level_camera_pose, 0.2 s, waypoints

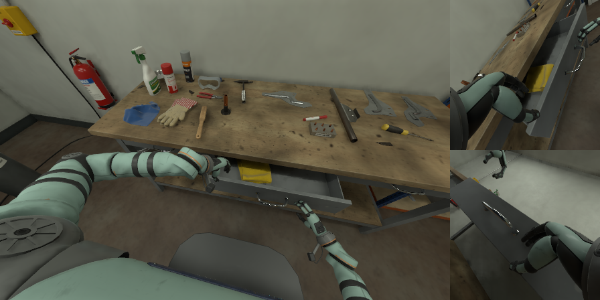R 311 674 211, -30 58 76, -21 -82 54, 45, tips 12 10 104, 18 68 106, 3 67 105. L -16 511 291, 8 100 -2, -67 4 -74, 40, tips 13 -13 104, 18 -66 105, 4 -66 105. Base. Head 12 48. Camera 703, -1 78 63, 100 1 0
R578668303470558576479418554045t500500500i500500500m500500500 L496628323508600498433504426040t500500500i500500500m500500500 B500500500 E500500

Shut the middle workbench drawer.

R579668310470556577480417552049m499507501 L496628323509600498433504426040 E501500
